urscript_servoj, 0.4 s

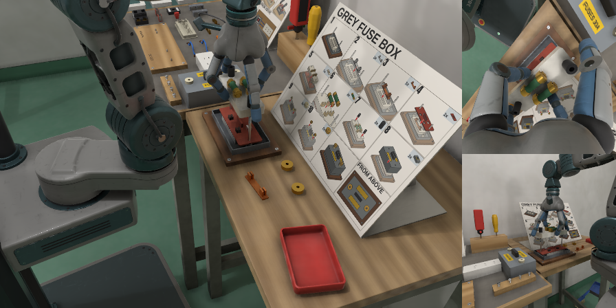R joints 29 -38 -20 121 -1 78 20, 438 -45 123, 0 0 -100, 98 -19 0, 50, tips 0 -34 156, 100 0 155, 0 35 157, -98 0 156. Torso joints 455. Base. Camera 29 -737 633, 37 66 -65, 87 -49 0
servoj([0.5098, -0.6568, -0.3404, 2.1103, -0.0125, 1.3676, 0.3455])
rq_move(176)
set_thumb([0.000, -0.034, 0.156])
set_index([0.100, 0.000, 0.155])
set_middle([0.000, 0.035, 0.157])
set_ring([-0.098, 0.000, 0.156])
set_torso([0.455])
set_base([0.000, 0.000, 0.0000])

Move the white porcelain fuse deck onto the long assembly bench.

servoj([0.4243, -0.6132, -0.2427, 1.9579, 0.0139, 1.4241, 0.4467])
rq_move(199)
set_thumb([0.000, -0.018, 0.150])
set_index([0.097, 0.000, 0.156])
set_middle([0.000, 0.009, 0.146])
set_base([0.000, 0.000, -0.0003])
